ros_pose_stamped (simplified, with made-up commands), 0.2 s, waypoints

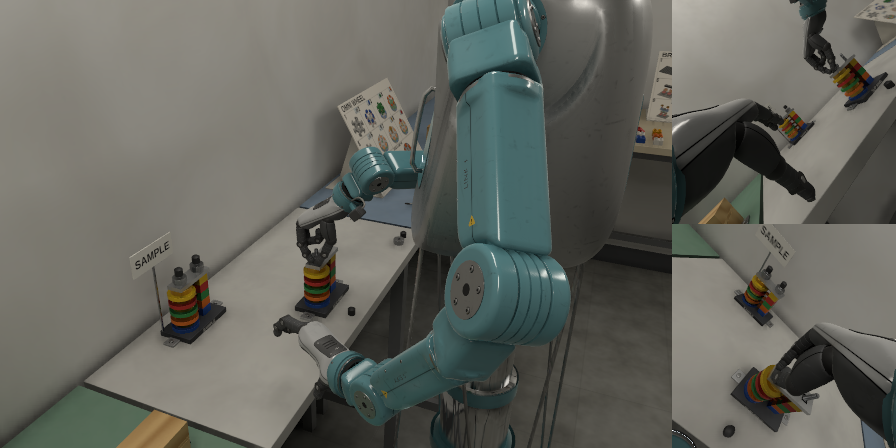R 345 -5 126, 1 1 -100, 100 -1 1, 0, tips 16 39 122, 17 57 124, 6 45 63. L 274 251 82, 55 -33 -77, -66 39 -64, 96, tips 15 12 123, 21 -106 124, 4 -106 125. Base. Camera -36 970 710, 30 -85 -44, -94 -33 0
right_pose: {position: {x: 0.3452, y: -0.0052, z: 0.1256}, orientation: {x: -0.709, y: -0.705, z: -0.007, w: 0.002}}
right_gripper: {position: 0.0000}
right_thumb: {thumb_x: 0.0161, thumb_y: 0.0394, thumb_z: 0.1219}
right_index: {index_x: 0.0167, index_y: 0.0575, index_z: 0.1243}
right_middle: {middle_x: 0.0065, middle_y: 0.0446, middle_z: 0.0627}
left_pose: {position: {x: 0.2742, y: 0.2506, z: 0.0818}, orientation: {x: -0.463, y: 0.818, z: -0.297, w: 0.167}}
left_gripper: {position: 0.0960}
left_thumb: {thumb_x: 0.0152, thumb_y: 0.0120, thumb_z: 0.1231}
left_index: {index_x: 0.0212, index_y: -0.1057, index_z: 0.1242}
left_middle: {middle_x: 0.0041, middle_y: -0.1062, middle_z: 0.1253}
base: {forward: 0.0000, left: 0.0000, turn_left: 0.000}

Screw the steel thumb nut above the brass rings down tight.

right_pose: {position: {x: 0.3444, y: -0.0067, z: 0.1256}, orientation: {x: -0.709, y: -0.705, z: -0.007, w: 0.002}}
right_thumb: {thumb_x: 0.0151, thumb_y: 0.0334, thumb_z: 0.1229}
right_index: {index_x: 0.0157, index_y: 0.0595, index_z: 0.1243}
right_middle: {middle_x: 0.0065, middle_y: 0.0436, middle_z: 0.0677}
left_pose: {position: {x: 0.2739, y: 0.2498, z: 0.0821}, orientation: {x: -0.463, y: 0.818, z: -0.297, w: 0.167}}
base: {forward: -0.0001, left: 0.0000, turn_left: 0.000}
